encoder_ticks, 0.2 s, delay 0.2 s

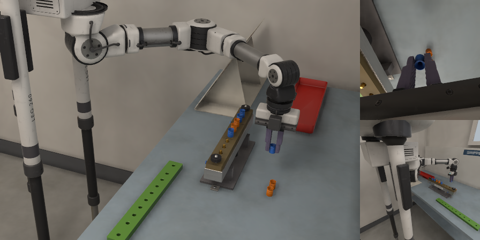R joints -46 89 90 88 91 90 49, 808 18 115, 0 1 -100, 100 -2 0, 17. Torso joints 688. Base. Camera 919 -1130 797, -28 83 -47, 94 34 3
1530,3060,3074,3045,3086,3073,2607,17,688,0,0,2048

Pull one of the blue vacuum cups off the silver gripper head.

1559,2998,3124,2982,3145,3011,2633,0,683,0,0,2048
